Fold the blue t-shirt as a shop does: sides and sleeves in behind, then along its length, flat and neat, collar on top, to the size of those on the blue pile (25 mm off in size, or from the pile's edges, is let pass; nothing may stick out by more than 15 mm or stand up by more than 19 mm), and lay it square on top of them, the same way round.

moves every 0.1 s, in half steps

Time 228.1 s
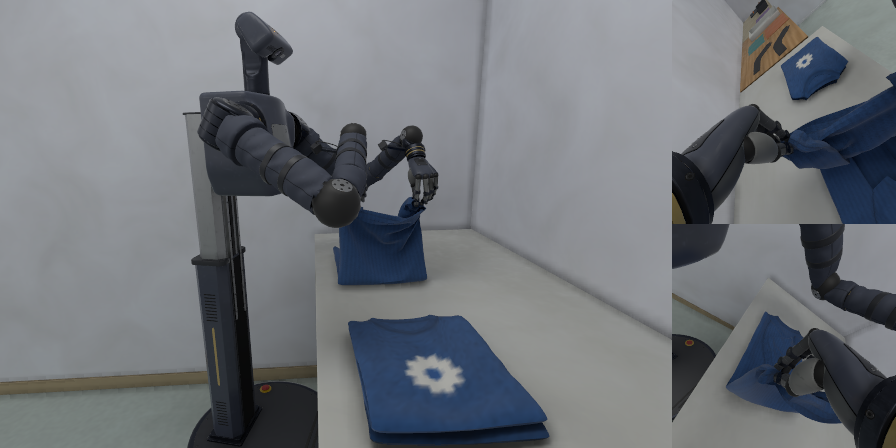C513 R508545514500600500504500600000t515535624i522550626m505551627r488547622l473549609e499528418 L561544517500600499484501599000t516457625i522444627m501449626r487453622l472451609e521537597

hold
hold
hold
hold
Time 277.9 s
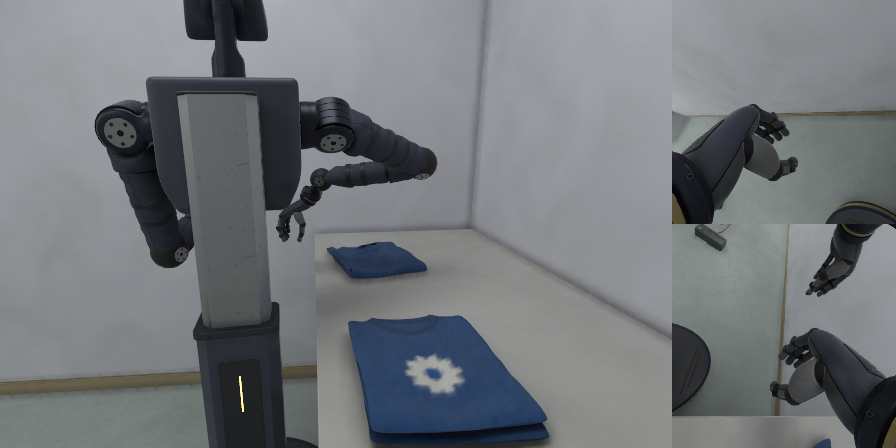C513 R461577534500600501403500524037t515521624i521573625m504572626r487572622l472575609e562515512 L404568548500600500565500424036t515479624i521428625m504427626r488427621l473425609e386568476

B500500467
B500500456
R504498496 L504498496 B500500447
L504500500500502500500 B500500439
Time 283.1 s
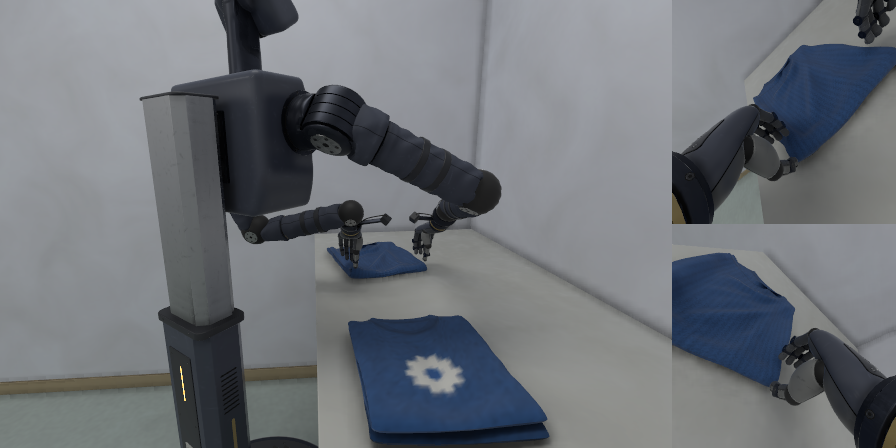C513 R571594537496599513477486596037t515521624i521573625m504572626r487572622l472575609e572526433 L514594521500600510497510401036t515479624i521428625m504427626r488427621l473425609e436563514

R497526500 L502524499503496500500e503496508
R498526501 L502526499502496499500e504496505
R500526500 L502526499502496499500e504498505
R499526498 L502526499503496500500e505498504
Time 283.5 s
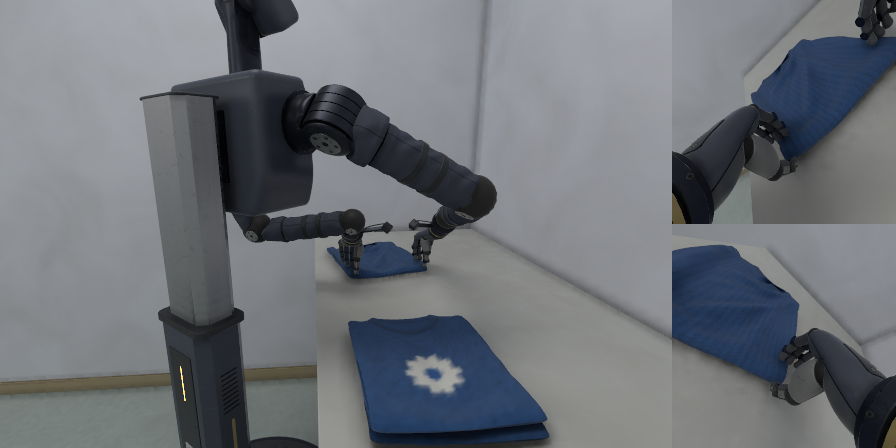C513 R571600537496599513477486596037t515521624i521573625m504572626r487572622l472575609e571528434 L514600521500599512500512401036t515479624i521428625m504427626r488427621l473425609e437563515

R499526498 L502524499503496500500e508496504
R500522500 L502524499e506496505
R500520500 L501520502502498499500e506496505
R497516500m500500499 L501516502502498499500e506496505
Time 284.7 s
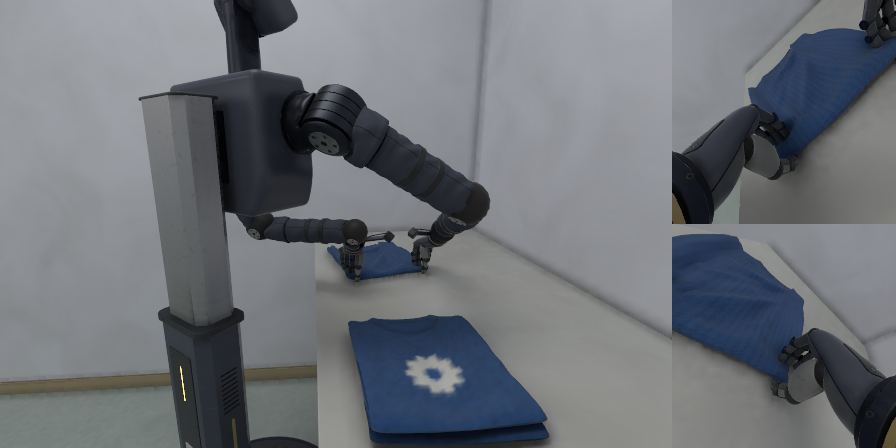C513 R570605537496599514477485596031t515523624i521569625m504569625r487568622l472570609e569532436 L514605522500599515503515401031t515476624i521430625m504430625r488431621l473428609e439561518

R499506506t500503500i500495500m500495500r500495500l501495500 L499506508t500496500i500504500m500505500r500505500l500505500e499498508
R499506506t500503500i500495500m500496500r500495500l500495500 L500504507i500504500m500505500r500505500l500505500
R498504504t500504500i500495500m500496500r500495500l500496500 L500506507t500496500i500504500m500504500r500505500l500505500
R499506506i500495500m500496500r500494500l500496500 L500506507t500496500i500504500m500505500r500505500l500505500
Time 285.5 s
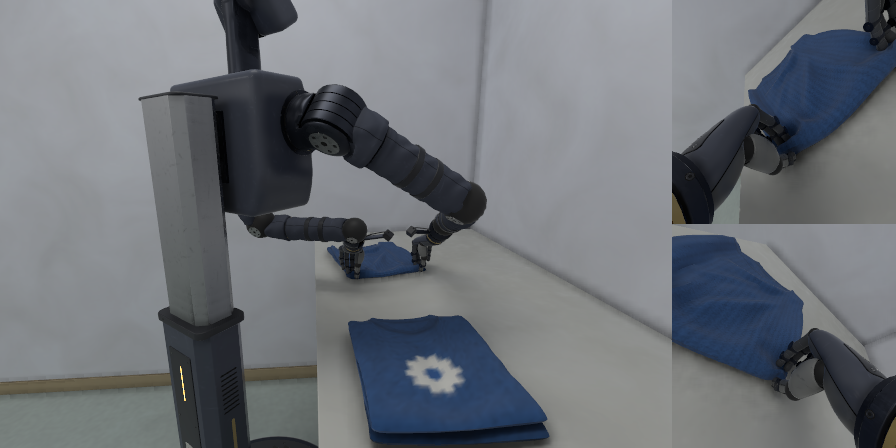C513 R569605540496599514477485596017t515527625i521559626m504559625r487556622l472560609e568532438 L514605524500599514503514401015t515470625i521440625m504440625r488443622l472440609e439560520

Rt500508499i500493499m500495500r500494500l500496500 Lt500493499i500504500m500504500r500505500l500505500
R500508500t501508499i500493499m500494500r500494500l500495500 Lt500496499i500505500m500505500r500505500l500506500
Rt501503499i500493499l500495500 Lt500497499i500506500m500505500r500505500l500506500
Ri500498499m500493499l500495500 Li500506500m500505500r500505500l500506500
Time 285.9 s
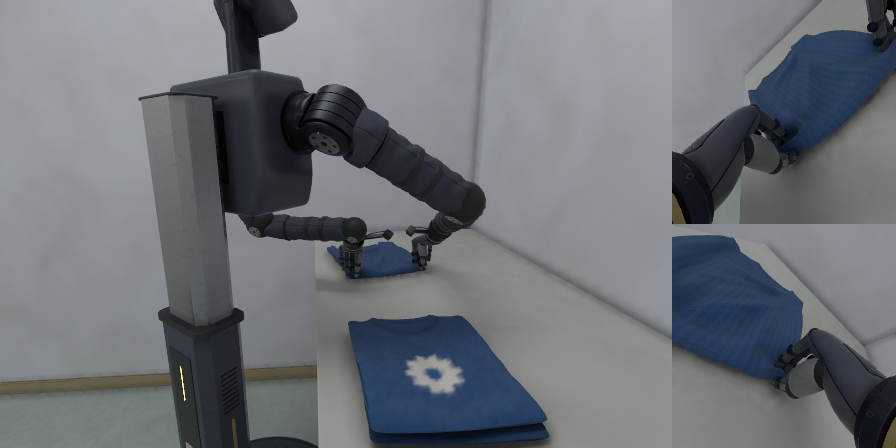C513 R569604541497599514477485596010t514529625i521554626m504554626r487547622l472553609e568532439 L514604525500599514503514401011t515470625i521444626m504444626r487450622l472448610e439560520

Rt501515496i499493497m500496498l501496500 Li500501499m500506499
Rt503530490i498486494m501493496 Lm500507499
Rt505541482i498480491m501491494 Lt501486496i500509497m500503498
Rt505538481i499479490m501490494 Lt502472490i499517494m501506496
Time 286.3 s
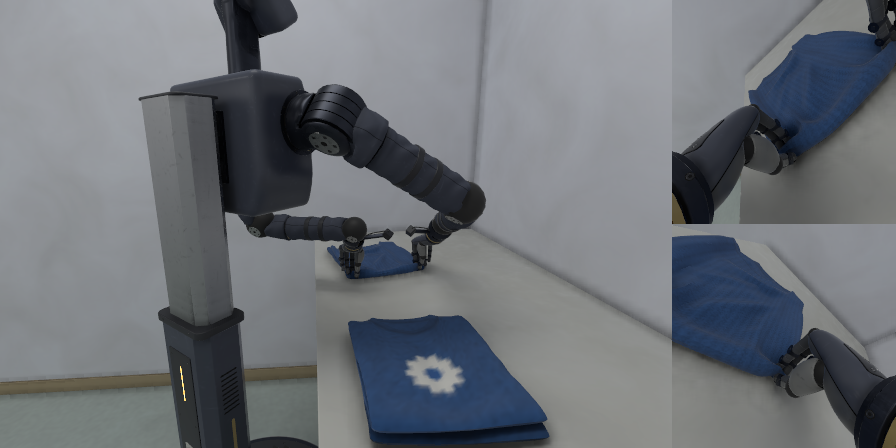C513 R569604541496599514477485596002t514535624i520552626m504552625r487547622l473549609e568532439 L514604525500599514503514401009t515470625i521445626m504447626r487453622l472452610e439560520

Lt504461482i498523490m501509494
Rt506537481i498478489m501489494 L500508500t505461481i498523489m501510495
hold
Rm502488494 Lt505463481i497523489
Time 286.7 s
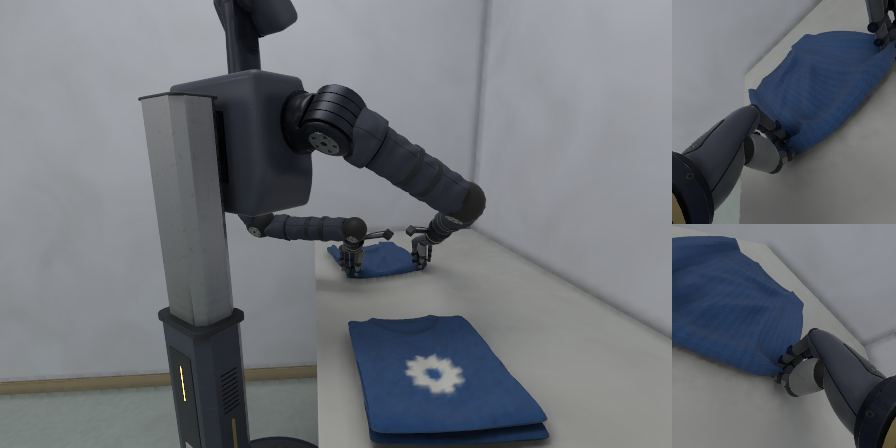C513 R569604541496599514477485596001t514536624i522552626m502552625r487547622l473549609e568532439 L514604525500599514503514401004t515465624i521447626m505447625r487453622l472452609e439560520

Lt505462481i497524489m500511495
hold
Rt505537481 Li497524489
Lt505461481i497525489m502511495
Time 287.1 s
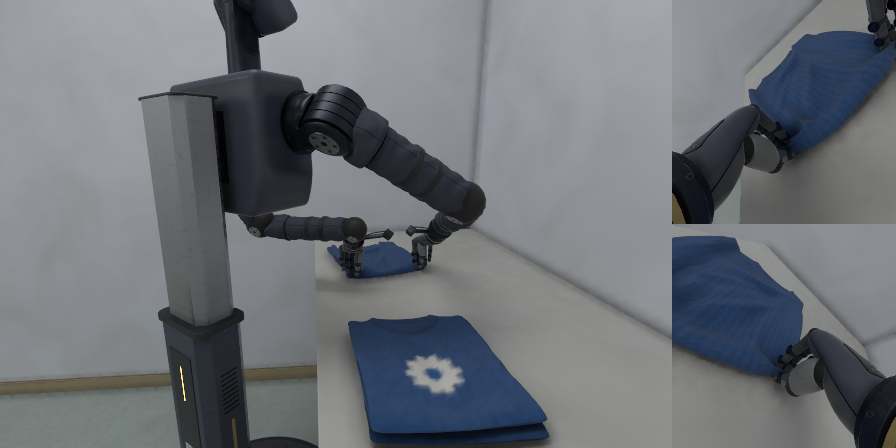C513 R569604541497599514477485596001t515536624i522552626m504553626r487547622l473549609e568532439 L514604525500599514503514401003t516465624i522447626m503448625r487453622l472452609e439560520

Li497525488
Lm501512494
Lt505460480
Li497525488
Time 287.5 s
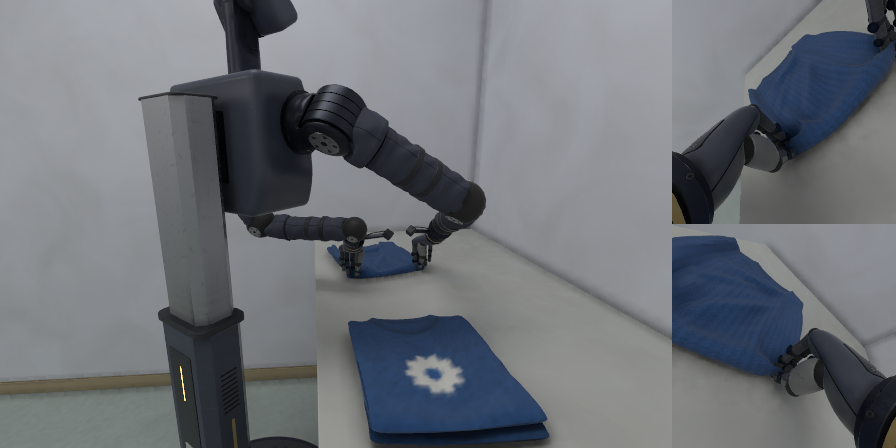C513 R569604541497599514477485596001t515536624i522552626m504553626r487547622l473549609e568532439 L514604525500599514503514401002t515465625i521448626m505448626r487453622l472452609e439560520

hold
R499506498 L498506504
R498496501497502500500 L498494507498502501500
R498484504i497477489 L497482510498504501500
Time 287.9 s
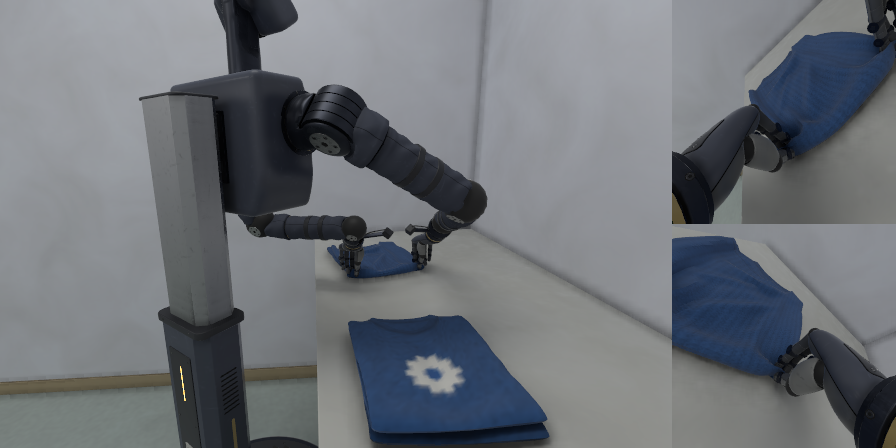C513 R569603541497599513478486596001t515537624i522552626m504553626r487547622l473549609e568531439 L514603526500599514502514401002t515465625i522448626m504448626r487453622l472452609e439560521

R499472506497502500500 L496470511498504501500
R498462507497504500500i497477489 L496462511497504500500
R496456508497504500500m501487494 L495456514497506500500
R496452511497504500500i498477489 L495452516497506500500e495486531
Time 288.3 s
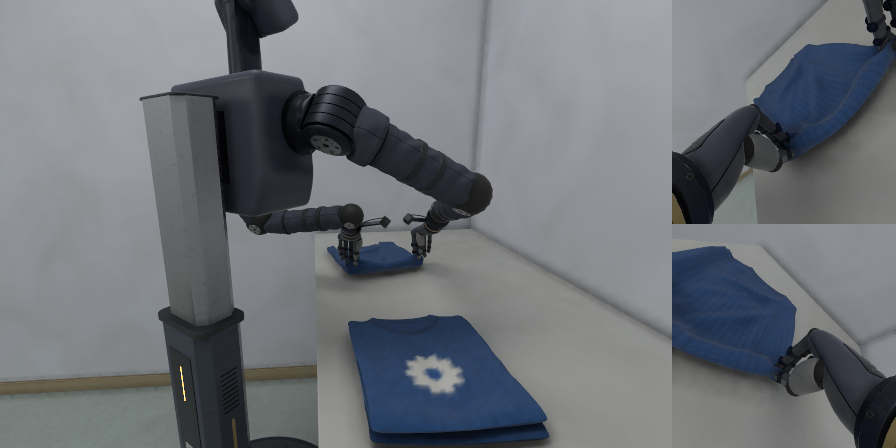C513 R569595542497599512480488597000t515537624i521552626m505553626r487547622l473549609e571527439 L513595528501599512498512401002t515465625i522448626m504448626r487453622l472452609e437559525

R496450511497504500500 L493450518497506500500
R497450512497506500500t505537481m499486493 L493448520498508501500e494492519
R495448514497506500500 L494446522498508501500e490508493
R494444515499506498500 L492446523498508501500e487520472
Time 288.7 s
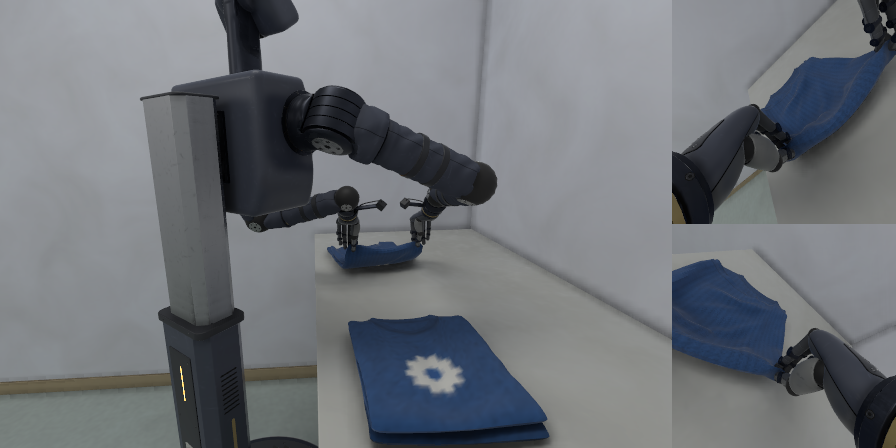C513 R568584545498600510484490598000t514537624i521552626m504553627r487547622l473549609e573522439 L512583533501600510493510401002t516465625i522448626m504448626r487453622l472452609e436558528

R492444516500508500500i497476489 L491448524500510500500e487520470
R492446516500508500500m501486493 L489448526500510500500e492514476
R490448517500506500500t506538480 L490448527500508500500e497508482
R490450520497506500500m500485492 L489452528500508500500e500506487
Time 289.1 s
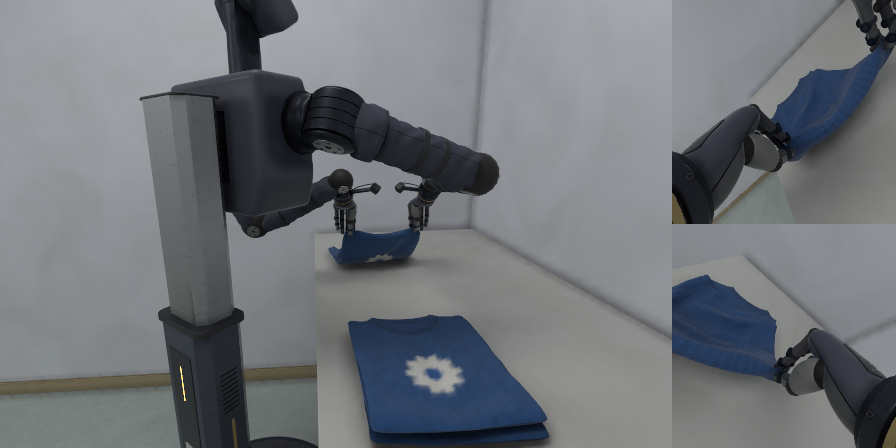C513 R566572549499600510489490599000t515537624i522550626m507553627r487547622l473549609e575517441 L510572539501600509486509401002t516465625i522448626m504448626r487453622l472452609e434561523

R490452520497506500500e503474518 L487456527500508500500e502504489
R490456517500506500500e504476515 L489458526500506500500e504502492
R491460514500506500500t506539480i496477488 L491460524500506500500e508500494
R492464513500504500500 L491466522500506500500e506500495
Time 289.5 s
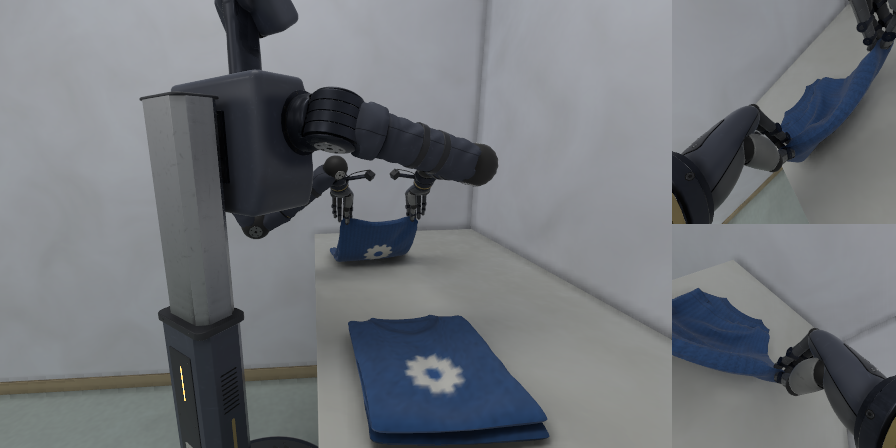C513 R564563552499600509494491599000t514537624i522551626m502551626r487547622l473549609e575512445 L508563544502600508481509402002t516465625i522448626m504448626r487453622l472452609e435562521

R495470514500504500500i496476488 L491472519500506500500e506500498
R496476511 L495478516e506498498
R496488505 L497488510
hold
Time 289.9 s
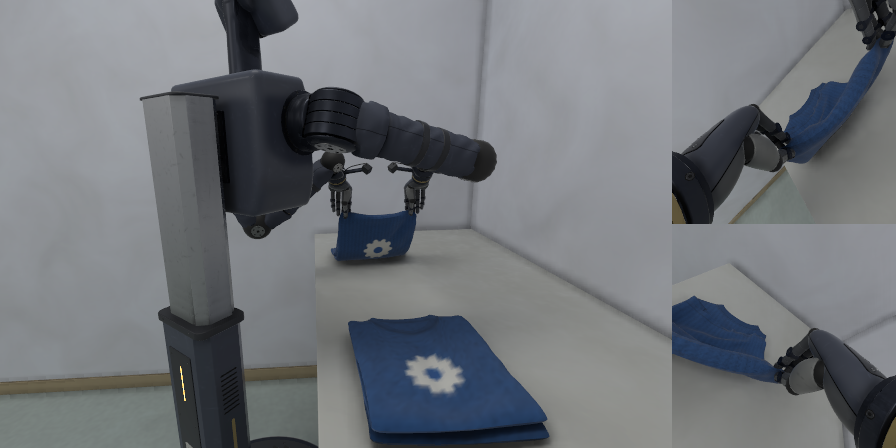C513 R563559554500600509495491599000t514537624i522551626m502551626r487547622l473549609e575510447 L507559547502600508479509403002t516465625i522448626m504448626r487453622l472452609e436561520

hold
hold
hold
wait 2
R498486504500502500500 L498488504500502500500e506500495
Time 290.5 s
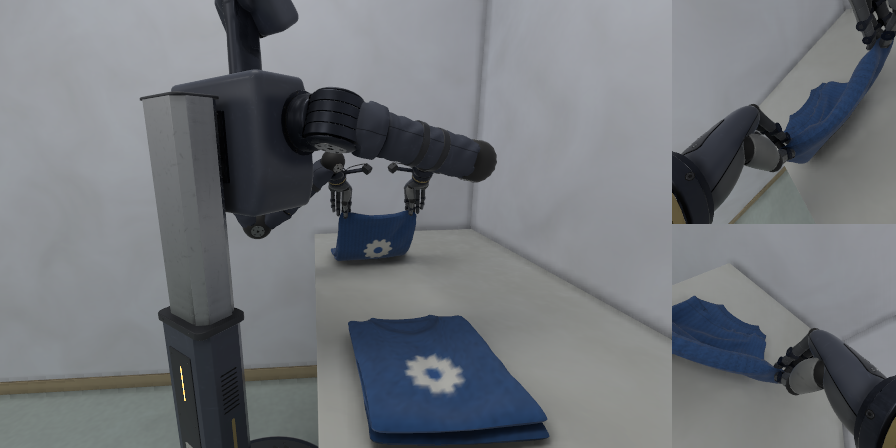C513 R563559554499600509495491599000t514537624i522551626m502551626r487547622l473549609e575510447 L507559547502600508479509403002t516465625i522448626m504448626r487453622l472452609e436561520

R497474510500504500500 L496478508500504500500e512500489
R494464512500504500500 L494474512e515500486
R494462512500504500500 L492472516500504500500e516500485
R494458512500504500500 L492468516e520498483
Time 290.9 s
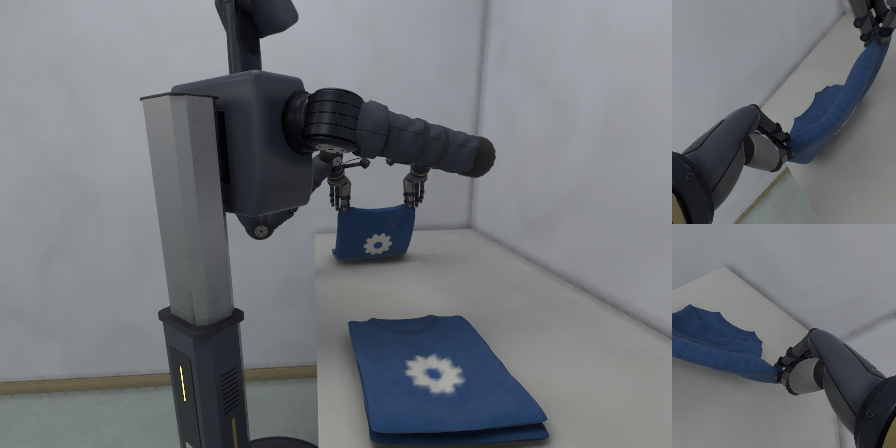C513 R563553557500600509498491600000t514537624i522551626m502551626r487547622l473549609e575507449 L506554550502600508476508403002t516465625i522447626m504448626r487453622l472452609e439561518

R493456510499504498500 L492466516500504500500e522496483
R490452510500506500500 L492462516501504502500e529494481
R490448510500506500500 L490462517501504502500e530492480
R490444507500506500500 L492470513e524494485
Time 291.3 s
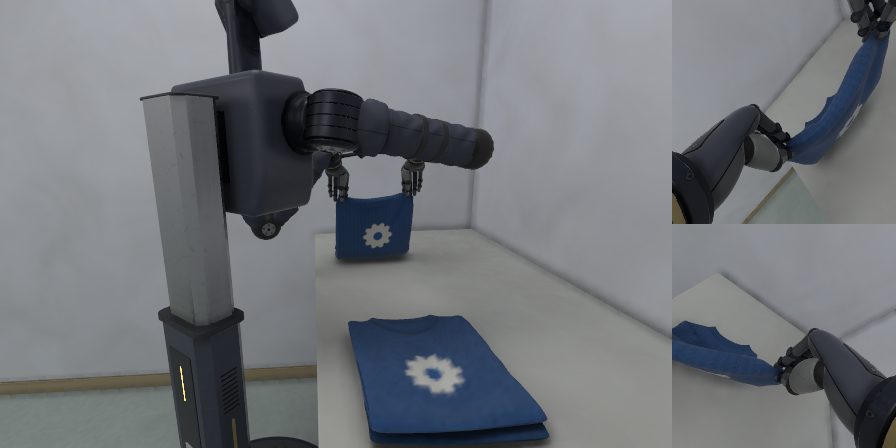C513 R561543559500600509502491600000t514537624i522551626m502551626r487547622l473549609e575503452 L504546553502600508474508404002t516465625i522447626m504448626r487453622l472452609e445560514

R489448506500506500500 L496484505502502499500
R492466503
hold
hold
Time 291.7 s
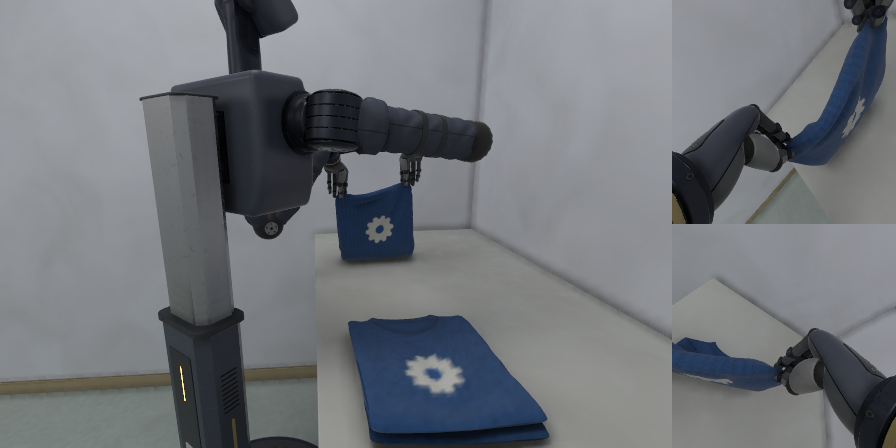C513 R559535560500600509505491600000t514537624i522551626m502551626r487547622l473549609e575499453 L504544554503600509473509404002t516465625i522447626m504448626r487453622l472452609e446560513

hold
hold
hold
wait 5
R498498501504500499500 L497496502502502499500
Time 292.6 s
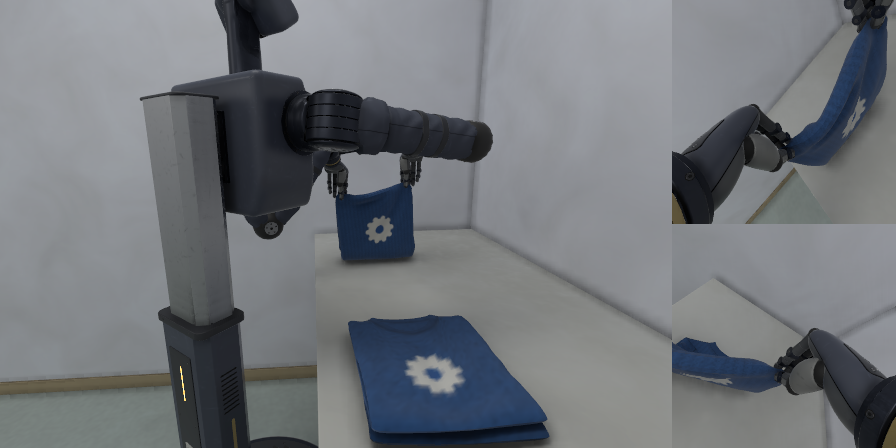C513 R560535560500600509505491600000t514537624i522551626m502551626r487547622l473549609e575499453 L504544554502600509473509404002t516465625i522447626m504448626r487453622l472452609e446560513

R498498501507500500500 L495490504506502498500e490500517
R497496500510500500500 L495486504508504497500e485498526
R497494500513502500500 L495484504509504498500e485498526
R500494500514502499500 L494482505510506497500e483498525
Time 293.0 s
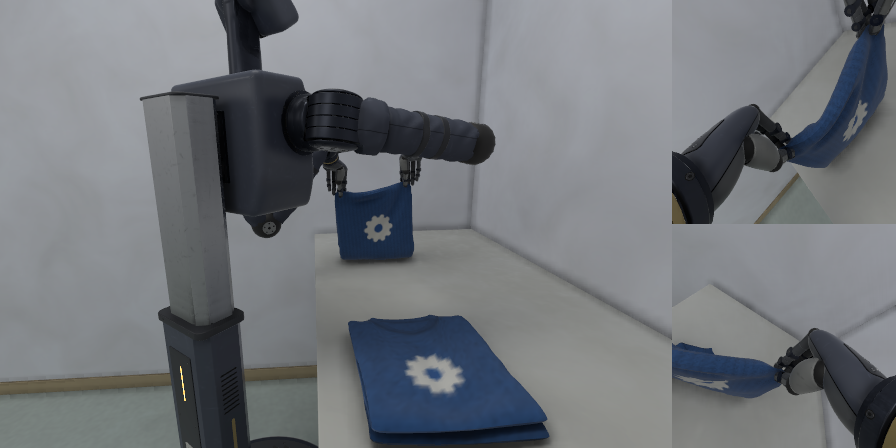C513 R559535560501599516505484599000t514537624i522551626m502551626r487547622l473549609e576501451 L503542555504599514471514405002t516465625i522447626m504448626r487453622l472452609e443559517

R500492500514500499500 L492480506512506496500e483498528
R498488501514500499500 L493476508511506494500e483494530
R497486500516502498500 L493474508512506496500e484492529
R496486498517502500500 L492472509512506496500e486494525
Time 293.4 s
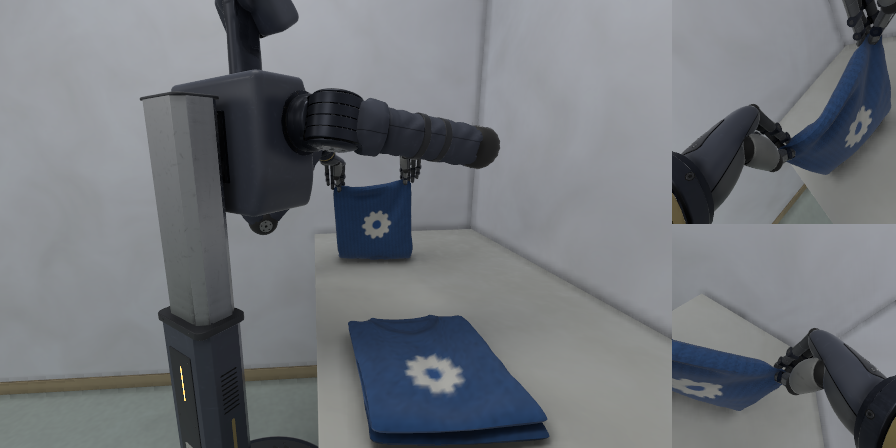C513 R559532561502596527506473596000t514538624i522551626m502551626r487547622l473549609e577503447 L502537557508597522467524408002t516464625i522447626m504448626r487453622l472452609e440558523

R495482496517502500500 L492470509514506495500
R495470496514504499500 L493466510514508495500
R493458498512506499500 L493464510514508495500
R492444496509510498500 L490458513510506497500
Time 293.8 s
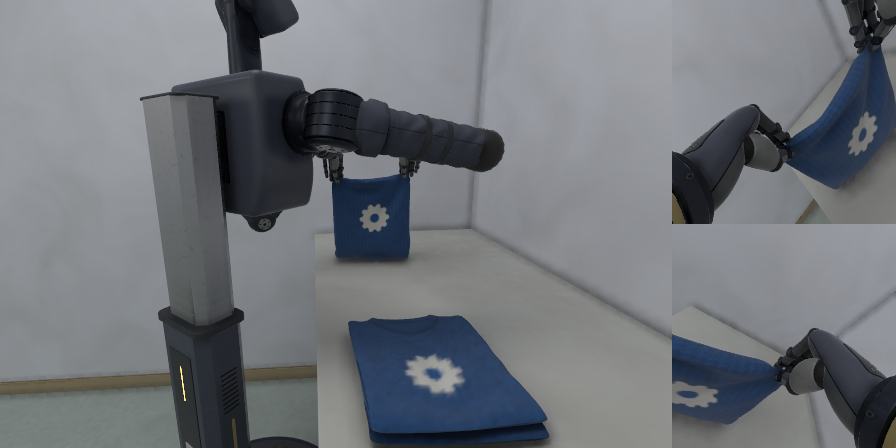C513 R558527561503593536508464593000t514538624i522552626m502551626r487547622l473549609e577504444 L501531559513595530464533413002t516464625i522447626m504448626r487453622l472452609e438557527

R489432496509510498500 L489452516508506497500
R489426496509510498500 L492446516506506495500
R488428494509510498500e502472506 L491444514508506497500
R485440494509510498500 L491442514508506497500
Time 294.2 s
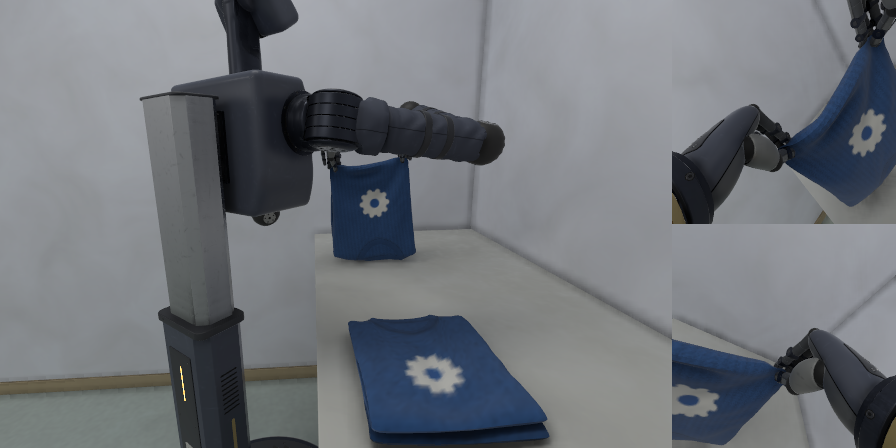C513 R556511560507590543515457589000t514538624i522551626m501551626r487547622l473549609e578499445 L499519563517592536461539417002t516464625i522447626m504448626r487453622l472452609e441553533

R484456492509510498500 L490444517509506496500
R483468488507514500500 L492450516508506497500
R481476484504518499500 L492456516508506497500
R479482478502518499500 L494464515506508495500
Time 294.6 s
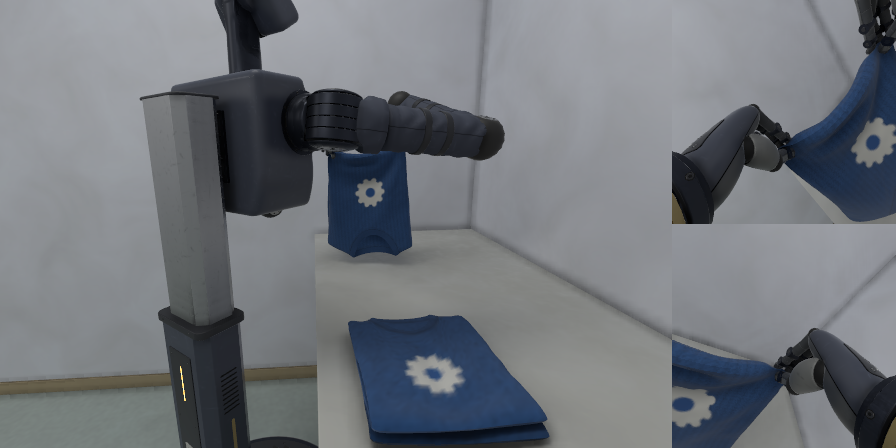C513 R553503558513588546524452584000t514538624i522551626m501551626r487547622l473549609e578498446 L497508567521589540458545421002t516464625i522447626m504448626r487453622l472452609e443547538

R478484474502518499500 L491472514505510496500e493488520
R479486468502518499500 L491478514504512499500e486488525
R478490467500518500500 L491480514503514498500e482488526
R479492465500516500500 L492482513502514499500e479490523
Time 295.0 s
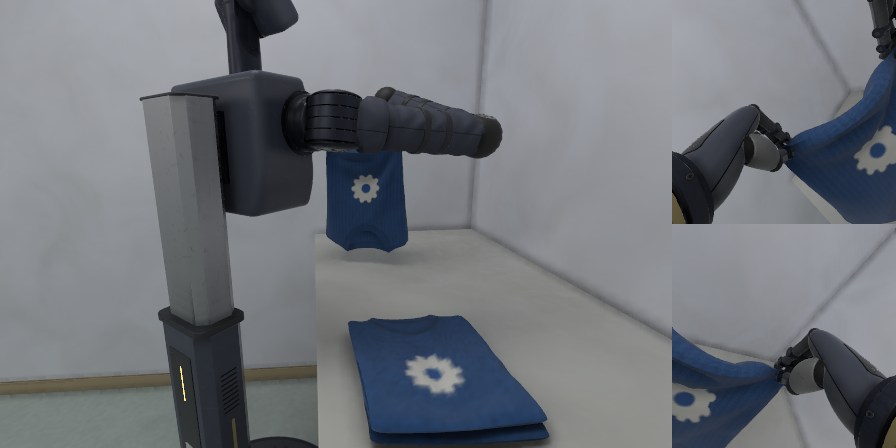C513 R549501552518587546533451581000t514538624i522551626m501551626r487547622l473549609e577497448 L496503570525588541453548426002t517464625i522447626m504448626r487453622l472452609e441545543

R479492465500514500500 L493484510502514499500e478490521
R479494465500512497500 L494488509502512499500e477492519
R481496467500512497500 L494492509502512499500e476494518
R481498471500512500500 L494494509502510499500e476494518
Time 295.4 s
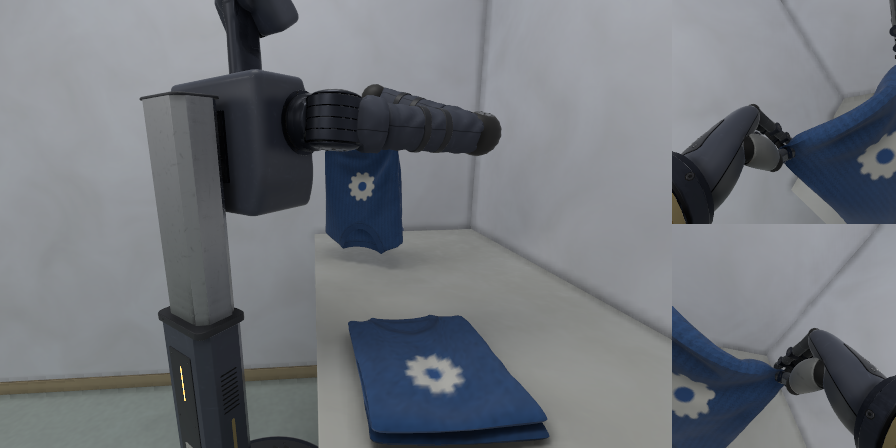C513 R544499544524586544542450576000t514538624i522551626m501551626r487547622l473549609e577495449 L495500572530587539446549432002t517464625i522447626m504448626r487453622l472452609e436543547

R485498476500510500500 L496496508502508499500e478496514
R492500486 Le486498508
R498500494
hold
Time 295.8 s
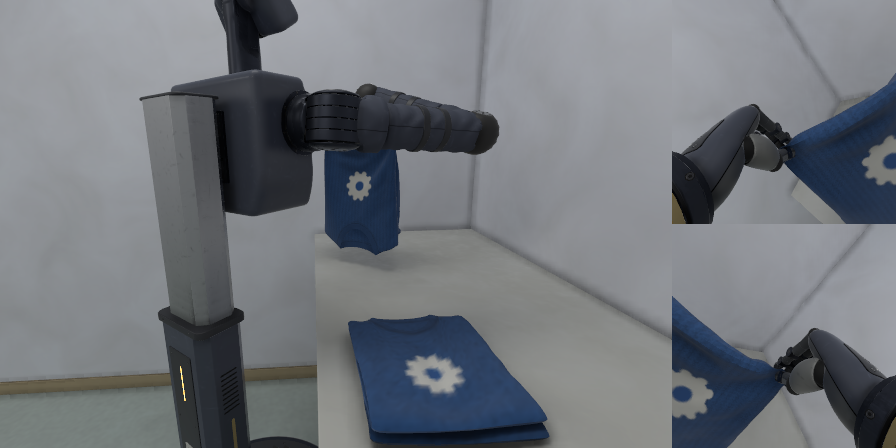C513 R542499541526586543545450574000t514538624i522551626m501551626r487547622l473549609e577495450 L494499574532587538444550434002t517464625i522447626m504448626r487453622l472452609e433542549

hold
hold
hold
hold
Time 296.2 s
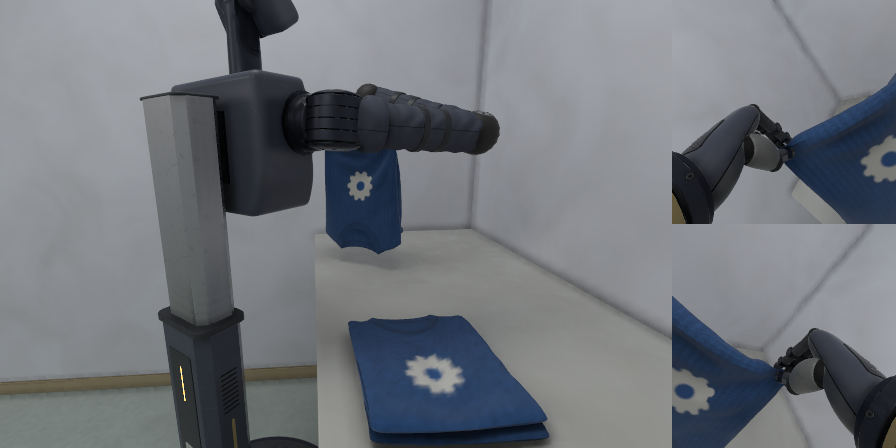C513 R542499540526586543545450574000t514538624i522551626m501551626r487547622l473549609e577495450 L494499573532587538444550434002t517464625i522447626m504448626r487453622l472452609e433542549

hold
hold
hold
hold
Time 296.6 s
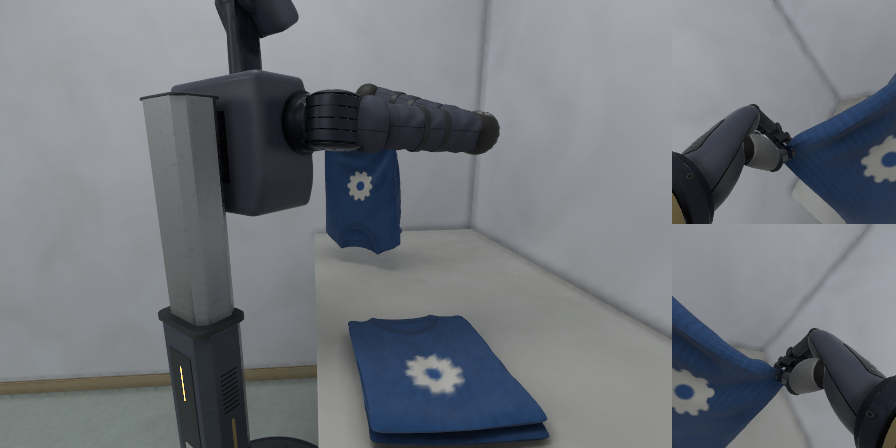C513 R542499540526586543545450574000t514538624i522551626m501551626r487547622l473549609e577495450 L494499573532587538444550434002t517464625i522447626m504448626r487453622l472452609e433542549

hold
hold
hold
hold
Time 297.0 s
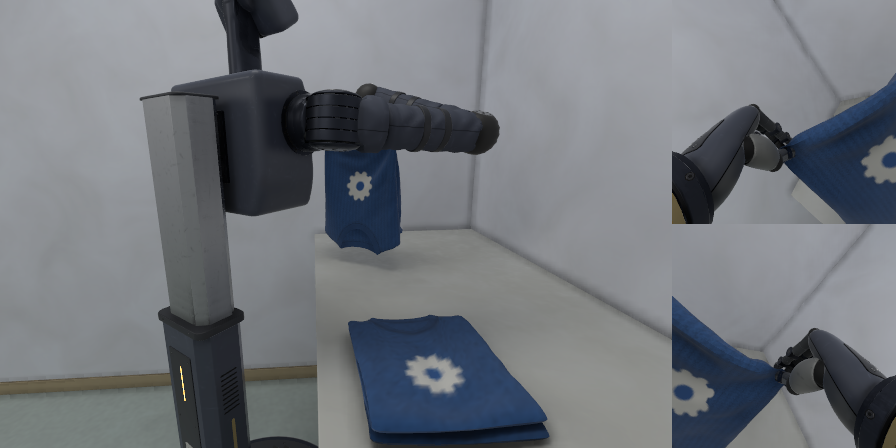C513 R542499541526586543545450574000t514538624i522551626m501551626r487547622l473549609e577495450 L494499573532587538444550434002t517464625i522447626m504448626r487453622l472452609e433542549

hold
hold
hold
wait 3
B500500498
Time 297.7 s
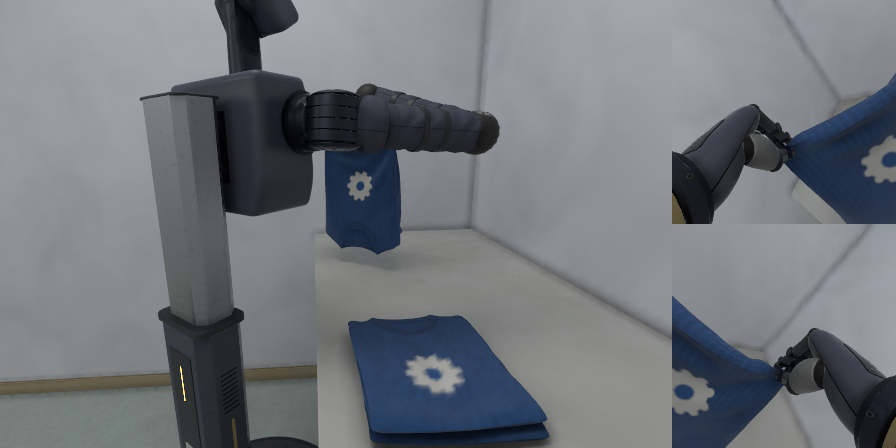C513 R542499540526586543545450574000t514538624i522551626m501551626r487547622l473549609e577495450 L494499573532587538444550434002t517464625i522447626m504448626r487453622l472452609e433542549

B500500495
B500500488
B500500481
B500500474
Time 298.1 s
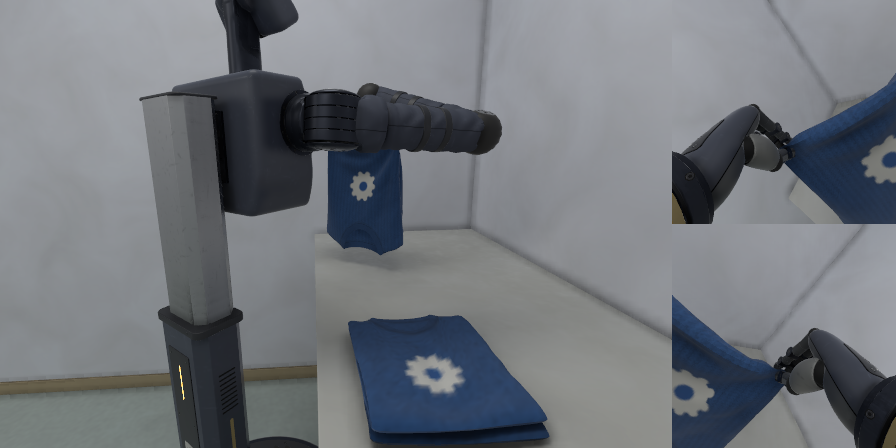C513 R545499537528586542547450573000t514538624i522551626m501551626r487547622l473549609e577495446 L498499572533587537442550436002t517464625i522447626m504448626r487453622l472452609e437542549

R502498496 B500500468
L502498499500502500500 B500500461
B500500455
R501500499500502500500 L500498497 B500500449
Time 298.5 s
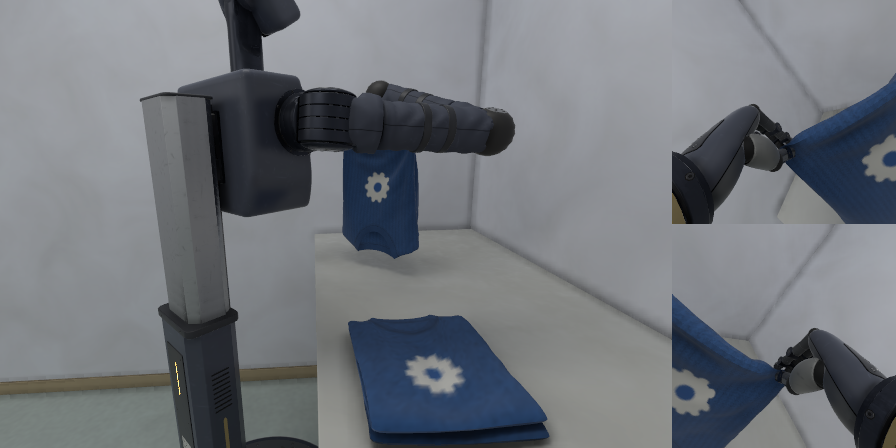C513 R555499525532586539555450567000t513538624i522551626m502551626r487547622l473549609e576495431 L513499565537587533435550443002t517464625i522447626m504448626r487453622l472452609e449542549

Lm501512494 B500500444
B500500439
R500498497 L501498498 B500500435
Lt503461480 B500500430
